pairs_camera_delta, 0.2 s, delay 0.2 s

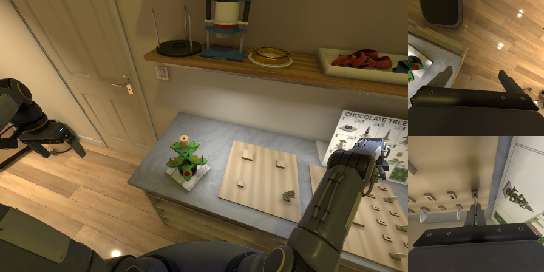R 791 202 736, 54 72 44, 34 -67 66, 2. L -474 60 535, 0 70 71, -100 2 -2, 110. Base. Camera 1586, 0 -70 -71

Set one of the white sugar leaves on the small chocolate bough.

R: position x=+0 y=-8 z=-8 grip=+3 | L: rotation rx=+0.0 ry=+0.0 rz=+0.0 | base forward=+0 left=+0 turn_left=+0.0
